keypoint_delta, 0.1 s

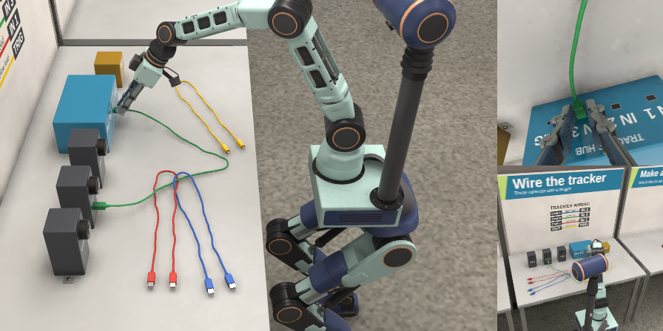R -341 1065 1513, -56 83 -2, 4 1 -100, 21. Base. Camera 1988, 1 65 76, 100 -2 0

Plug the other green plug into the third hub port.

R498499500500500515502500486 B500500500
